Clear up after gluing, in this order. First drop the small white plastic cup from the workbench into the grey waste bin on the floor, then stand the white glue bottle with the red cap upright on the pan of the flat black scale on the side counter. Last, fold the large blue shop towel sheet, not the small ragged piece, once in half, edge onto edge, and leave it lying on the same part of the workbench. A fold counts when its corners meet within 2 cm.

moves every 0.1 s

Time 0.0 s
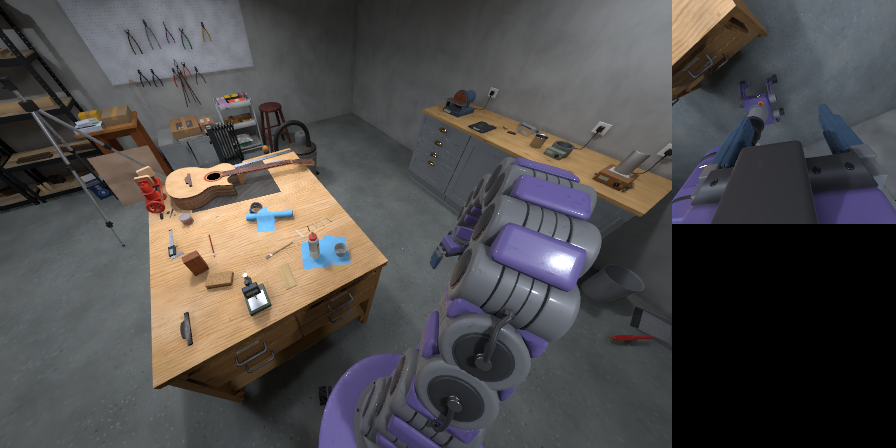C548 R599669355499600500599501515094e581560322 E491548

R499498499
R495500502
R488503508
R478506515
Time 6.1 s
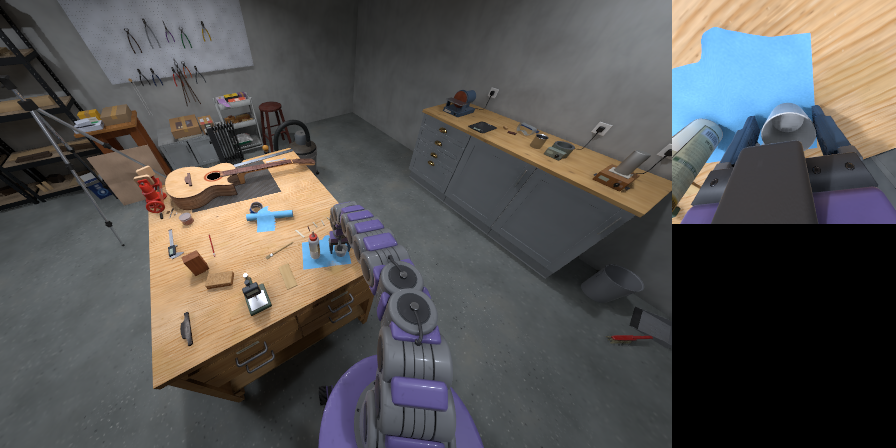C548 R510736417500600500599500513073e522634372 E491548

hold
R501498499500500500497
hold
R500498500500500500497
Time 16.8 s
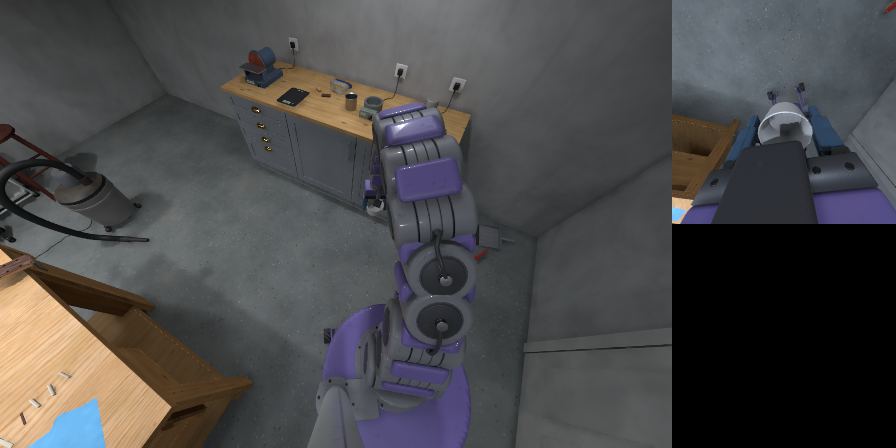C558 R541680378500600500600500498067e533568343 E496558

B507497497
B511494495
B516491493
B521488490
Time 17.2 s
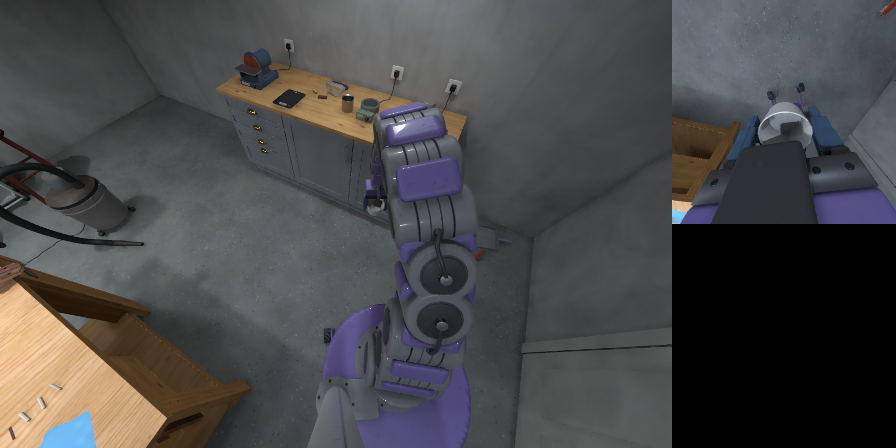C558 R542679379501600500600499498067e537568344 E496558

B526486488
B531483486
B535481484
B538479482
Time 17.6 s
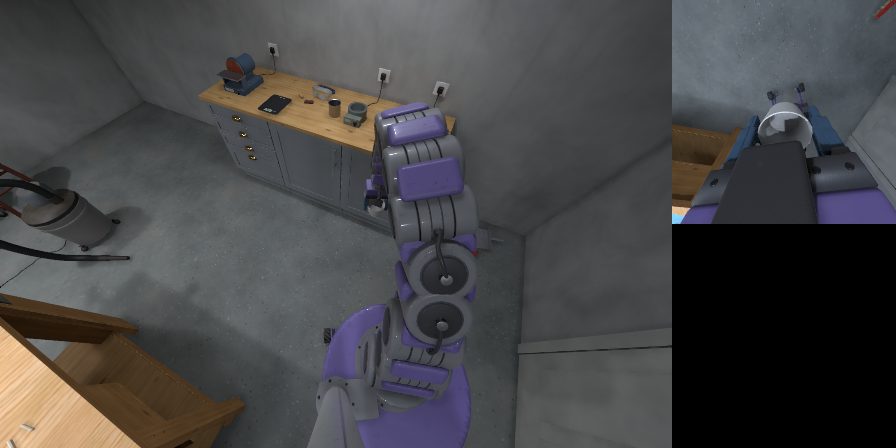C558 R543679379500600500600500498067e535568341 E496558

B542477480
B546475478
B549473477
B552472476
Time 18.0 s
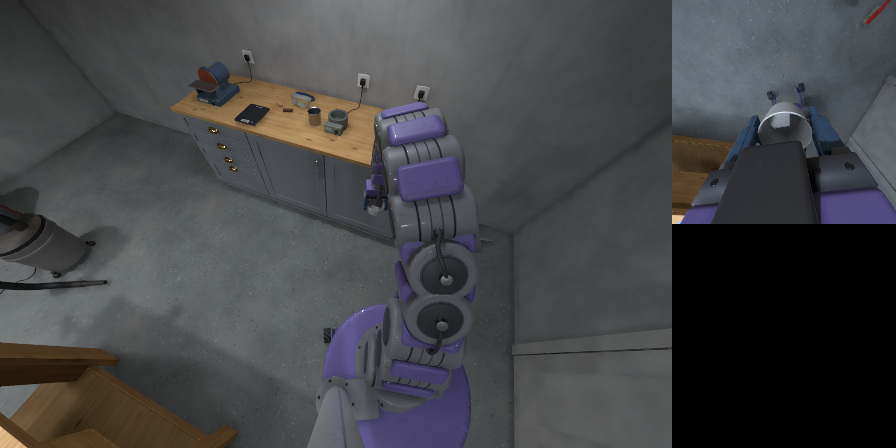C558 R543679379500600500600500498067e535568341 E496558

B555470475
B558468473
B560467472
B561466471
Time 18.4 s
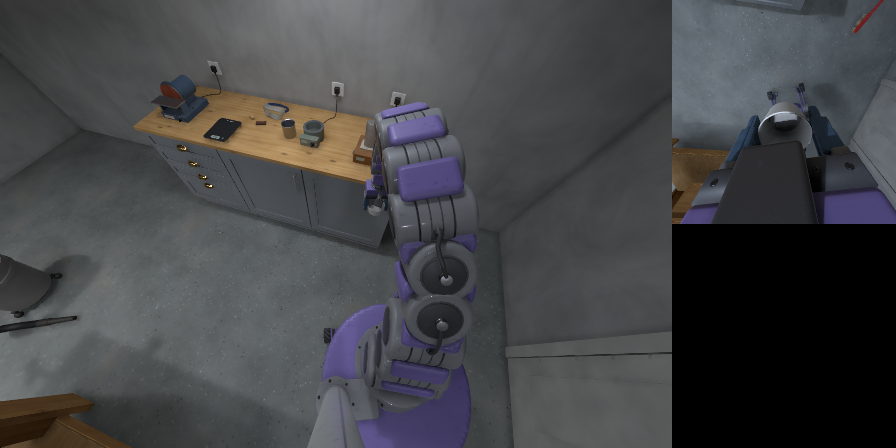C558 R543679379500600500600500498067e534568340 E496558

B562465471
B563465471
B564464470
B564464470
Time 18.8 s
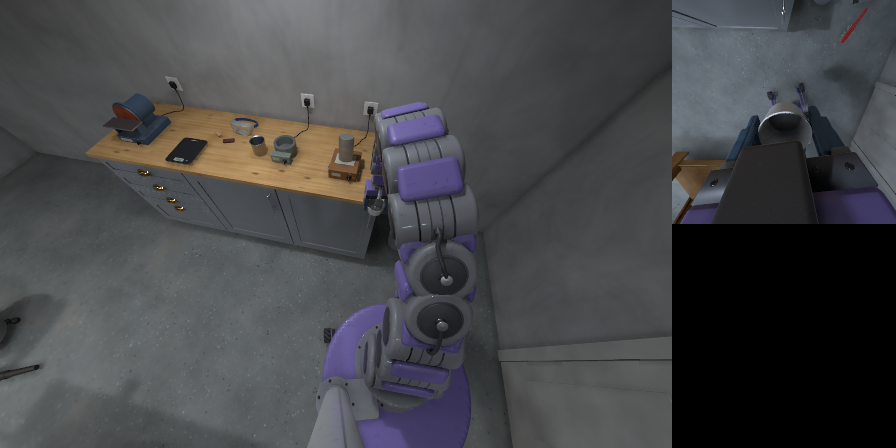C558 R543679379500600500600500498067e534568340 E496558

B563464470
B563465470
B563465471
B561466472
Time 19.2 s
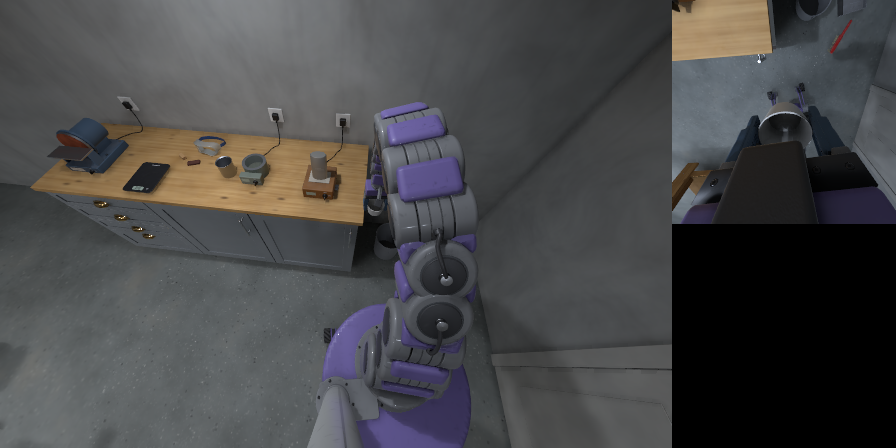C558 R542679378500600500600500498067e533568339 E496558

B560466472
B558468473
B556469474
B553471475
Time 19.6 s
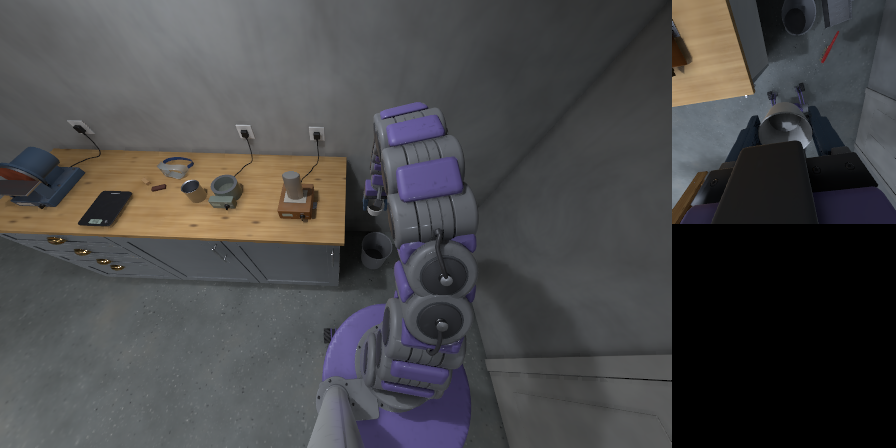C558 R542680378500600500600500498067e533568340 E496558

B550472476
B547474478
B544476480
B540478481
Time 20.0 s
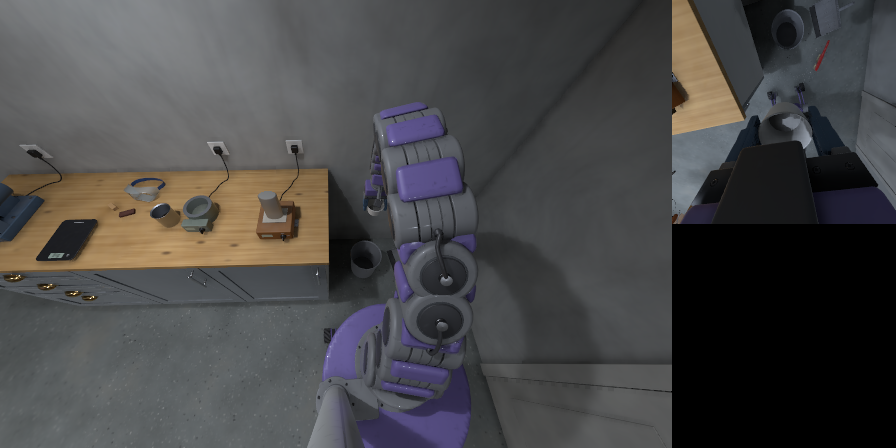C558 R542680378500600500600500498067e533568340 E496558

B536480483
B533482485
B528485487
B523488489
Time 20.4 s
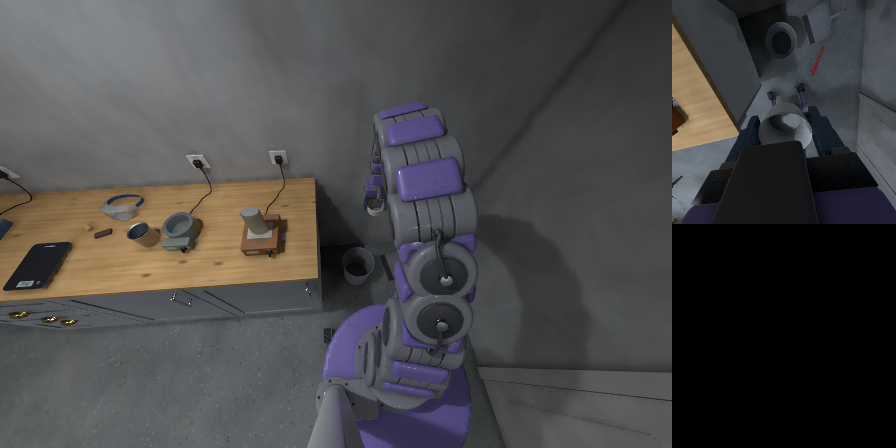C558 R542680378500600500600500498067e533568341 E496558

B518491492
B513493494
B509495496
hold
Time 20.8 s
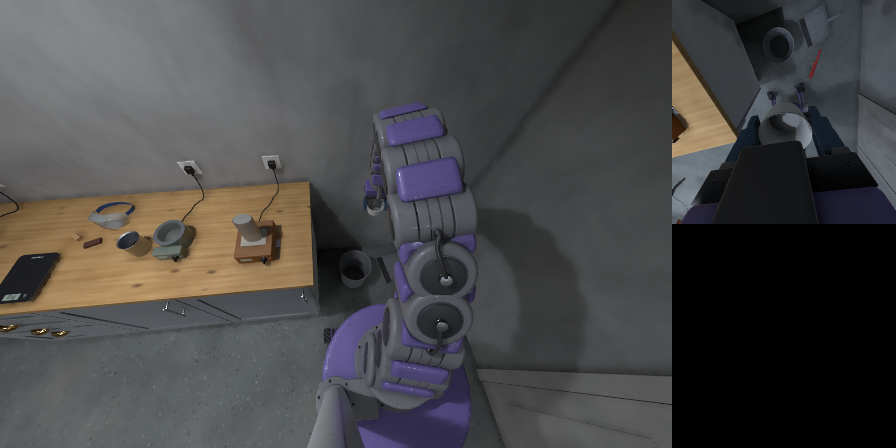C558 R541680378500600500600500498067e534568343 E496558

hold
hold
hold
hold
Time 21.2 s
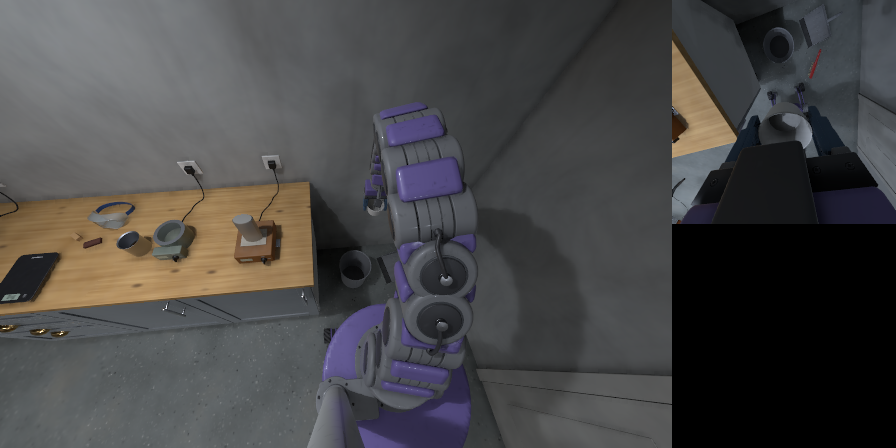C558 R542679379500600500600500498067e535568343 E496558

hold
hold
R500499499
R500502499
R500506499e500508501
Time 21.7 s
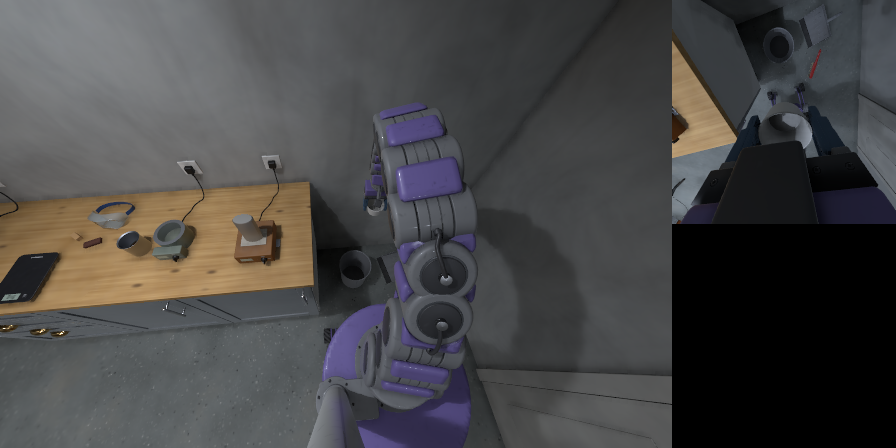C558 R542680379500600500600500498067e535569344 E496558

R500509499e500513500
R501513499e500516500
R501516499e500519501
R501520499e500522502
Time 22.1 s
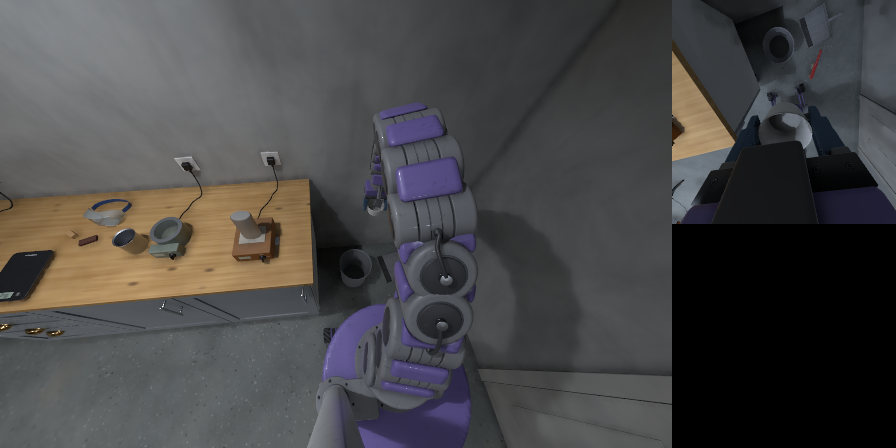C558 R542680379500600500600500498067e535569344 E496558

R500524499e500525503
R500524499e500525503
R500522498e500523502
R501517498e500520501
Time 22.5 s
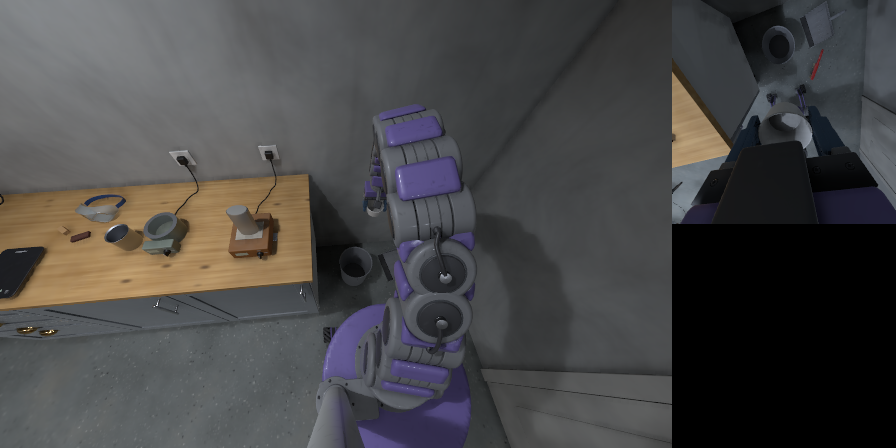C558 R542681379500600500600500498067e535571344 E496558

R501516499e500519501
R500517499e500519501
R500517499e500519501
R500516499e500519501
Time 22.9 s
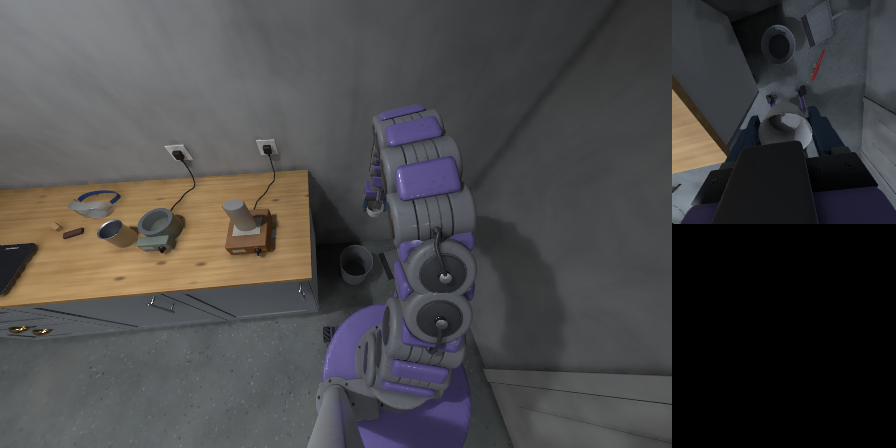C558 R542682379500600500600500498067e535570344 E496558

R501516499e500519501
R500517499e500520501
R500519499e500521501
R500519498e500522501
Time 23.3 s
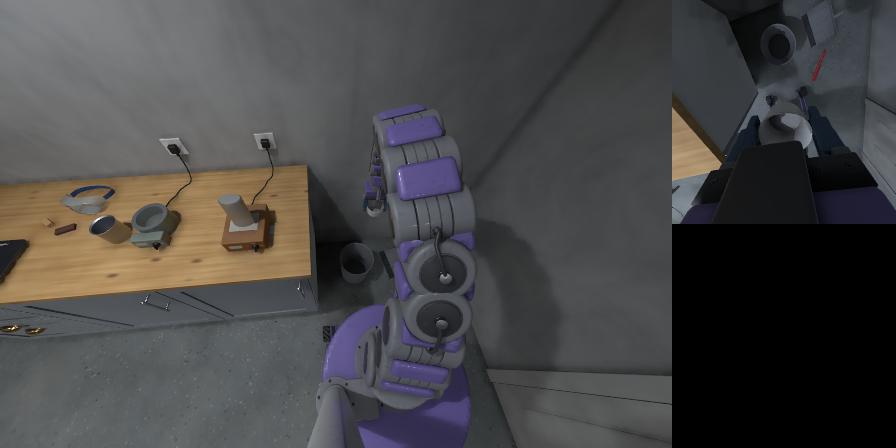C558 R542681379500600500600500498067e535570344 E496558

R501518499e500521501
R501517499e500520501
R500517499e500520501
R500519499e500522501
